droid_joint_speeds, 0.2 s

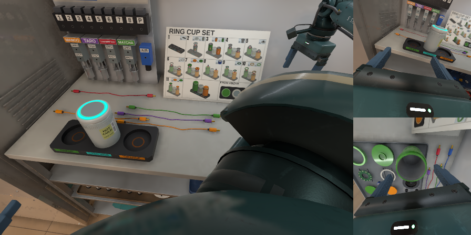R joints 82 115 -78 65 -89 96 -100, 118 -758 173, 0 0 -100, 77 -64 0, 108. L joints 48 72 -81 128 -57 -13 -61, 433 129 128, 66 -73 -18, -74 -67 0, 105. Torso joints 407. Base. Head -48 46. Camera 84 -60 486, 47 -52 -72, -74 -67 0

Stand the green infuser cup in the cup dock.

[0.06, 0.06, -0.39, 0.15, 0.12, -0.32, 0.08, 0.02, -0.01, 0.00, 0.01, 0.00, -0.01, 0.00, 0.01, 0.04, 0.000, 0.000, 0.000, 0.00, 0.00, 0.00]
